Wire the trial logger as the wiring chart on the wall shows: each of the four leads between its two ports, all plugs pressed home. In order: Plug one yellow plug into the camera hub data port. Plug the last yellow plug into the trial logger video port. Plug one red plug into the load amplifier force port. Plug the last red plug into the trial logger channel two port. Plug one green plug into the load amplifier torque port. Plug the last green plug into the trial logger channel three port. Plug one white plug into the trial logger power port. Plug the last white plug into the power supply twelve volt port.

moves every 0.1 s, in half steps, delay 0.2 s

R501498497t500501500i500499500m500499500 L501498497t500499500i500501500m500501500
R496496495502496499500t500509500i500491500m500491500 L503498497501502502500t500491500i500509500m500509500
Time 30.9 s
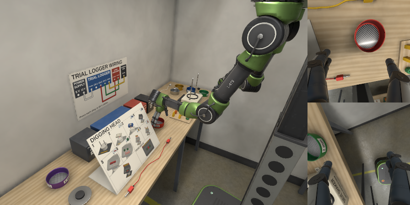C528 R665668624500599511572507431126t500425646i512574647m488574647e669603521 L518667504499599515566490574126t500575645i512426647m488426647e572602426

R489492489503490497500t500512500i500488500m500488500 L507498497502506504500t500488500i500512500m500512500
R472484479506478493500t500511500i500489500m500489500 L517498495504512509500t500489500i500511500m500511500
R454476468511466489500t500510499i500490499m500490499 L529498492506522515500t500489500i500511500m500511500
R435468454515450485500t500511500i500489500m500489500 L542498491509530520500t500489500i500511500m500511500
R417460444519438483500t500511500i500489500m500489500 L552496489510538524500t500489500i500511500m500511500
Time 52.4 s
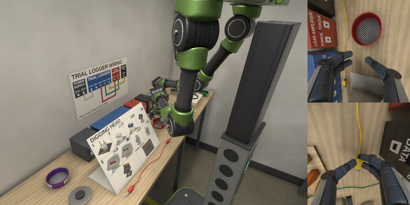C528 R527678570489597521411481542008t500487644i512512645m488513646e581599509 L506668502476590535572541444030t500524645i512477647m488477647e531607412

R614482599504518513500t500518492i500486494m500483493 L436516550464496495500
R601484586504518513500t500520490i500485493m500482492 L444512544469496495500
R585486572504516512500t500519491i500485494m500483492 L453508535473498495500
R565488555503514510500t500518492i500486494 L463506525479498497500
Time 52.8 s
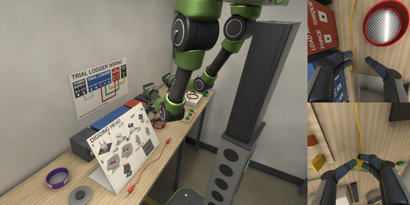C528 R545675587485596524416475548008t500487643i512512645m488513646e588600513 L496671511478596517575527439030t500524645i512477647m488477647e523601433

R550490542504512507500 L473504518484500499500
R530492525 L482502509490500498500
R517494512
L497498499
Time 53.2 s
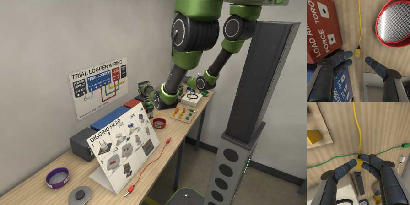C528 R555674596481595526421470554008t500487644i512512646m488513646e592600515 L490672515480598505576519437030t500524645i512477647m488477647e518595444

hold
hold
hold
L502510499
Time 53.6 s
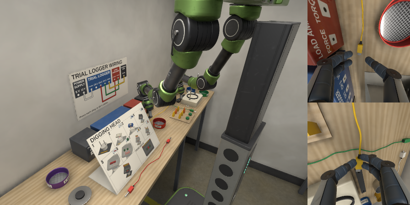C528 R556673597481594527422469554008t500487644i512512646m488513646e592600516 L489672515480598504576518437030t500524645i512477647m488477647e517595445

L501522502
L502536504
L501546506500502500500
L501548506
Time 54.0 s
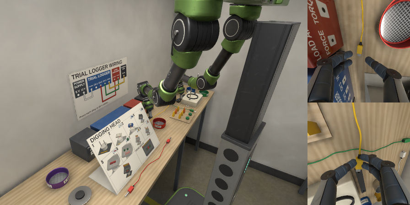C528 R556674597481594527422469554008t500487644i512512646m488513646e592600516 L489675516480598504576518437030t500524645i512477647m488477647e517594447

L500546504
L498540501
L497534499
L497526499
